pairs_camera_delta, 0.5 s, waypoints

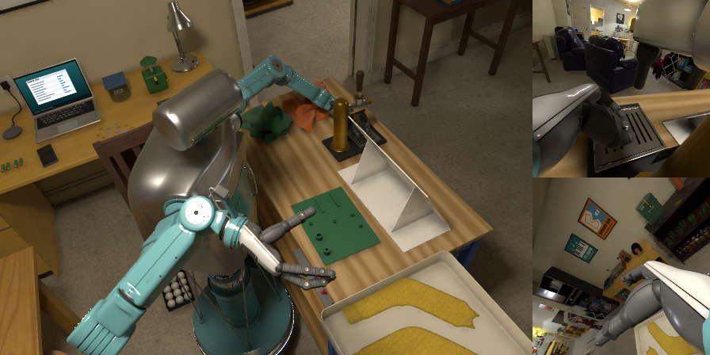R 91 114 727, 97 -22 5, 22 87 -44, 96, tips 15 -12 123, 21 106 124, 4 106 125. L 396 -189 1723, 39 92 2, -90 38 -23, 18, tips 15 -23 124, 15 -70 125, 7 -44 69. Base. Camera 1223, -11 -67 -73

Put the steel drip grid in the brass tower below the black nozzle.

R: position x=+0 y=+0 z=+0 rotation rx=+0.0 ry=-0.1 rz=+0.1 | L: position x=-11 y=-22 z=-1 grip=+1 thumb thumb_x=+0 thumb_y=+0 thumb_z=+0 index index_x=+0 index_y=-1 index_z=+0 middle middle_x=+0 middle_y=+0 middle_z=+5 | base forward=+0 left=+0 turn_left=+0.0
